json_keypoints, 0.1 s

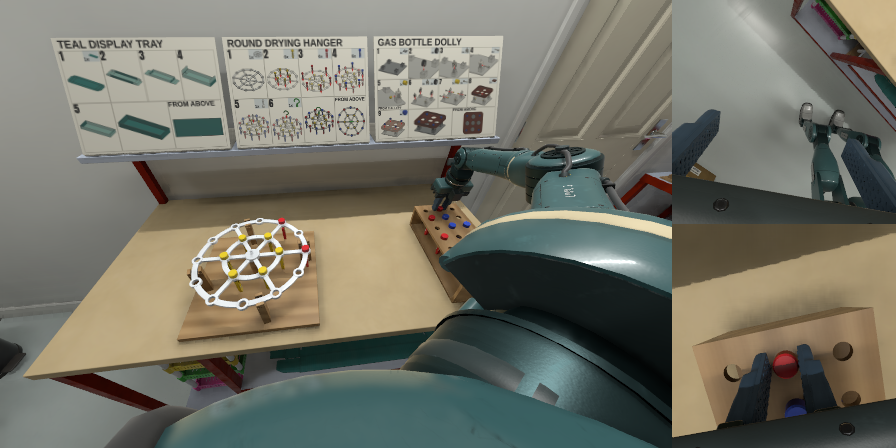R 379 -737 924, 18 -11 -98, -51 -86 0, 25. L 406 398 1162, 0 0 -100, 0 -100 0, 110. Base. Head -37 42. Camera 96 -51 1412, 59 -45 -67, -61 -79 0
{"right": {"points": [357.6, -723.8, 1041.2, 390.8, -717.2, 923.8, 367.8, -756.0, 923.8]}, "left": {"points": [405.5, 398.3, 1281.8, 405.7, 333.3, 1161.8, 405.5, 463.3, 1161.8]}, "base": [0.0, 0.0, 0.000], "head": [-0.653, 0.728]}

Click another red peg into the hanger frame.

{"right": {"points": [357.7, -723.9, 1040.2, 384.6, -727.7, 922.9, 374.2, -745.3, 922.8]}, "left": {"points": [405.7, 398.0, 1281.8, 405.9, 333.1, 1161.8, 405.7, 463.1, 1161.8]}, "base": [0.1, 0.1, 0.000], "head": [-0.652, 0.728]}
